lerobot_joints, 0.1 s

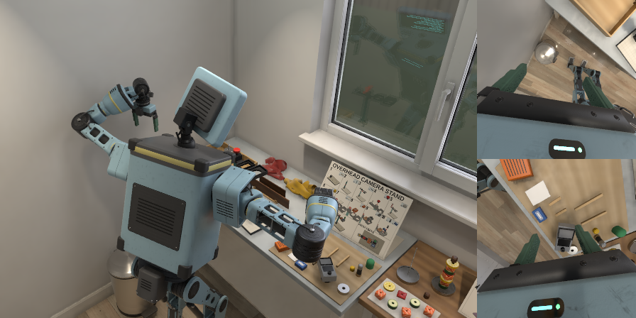R joints 111 114 -98 128 85 -83 -38, 242 -519 173, -1 0 -100, 80 -60 -1, 70. L joints 160 82 -106 119 -68 115 -139, 333 420 405, 0 1 -100, 1 -100 -1, 110. Torso joints 448. Base. Camera -996 -820 1370, 73 40 -55, 48 -88 0
{"right_j1.pos": 111.1, "right_j2.pos": 114.0, "right_j3.pos": -98.3, "right_j4.pos": 128.5, "right_j5.pos": 85.0, "right_j6.pos": -83.2, "right_j7.pos": -38.1, "right_grip.pos": 64, "left_j1.pos": 160.2, "left_j2.pos": 81.9, "left_j3.pos": -106.1, "left_j4.pos": 118.8, "left_j5.pos": -68.1, "left_j6.pos": 114.6, "left_j7.pos": -139.0, "left_grip.pos": 100, "t1.pos": 448.2, "forward.pos": 0.0, "left.pos": 0.0, "turn_left.pos": 0.0}

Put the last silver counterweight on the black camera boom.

{"right_j1.pos": 110.6, "right_j2.pos": 118.2, "right_j3.pos": -101.5, "right_j4.pos": 122.7, "right_j5.pos": 83.7, "right_j6.pos": -79.6, "right_j7.pos": -47.7, "right_grip.pos": 64, "left_j1.pos": 160.2, "left_j2.pos": 81.9, "left_j3.pos": -106.1, "left_j4.pos": 118.8, "left_j5.pos": -68.1, "left_j6.pos": 114.6, "left_j7.pos": -139.0, "left_grip.pos": 100, "t1.pos": 448.3, "forward.pos": 0.1, "left.pos": 0.0, "turn_left.pos": 0.0}
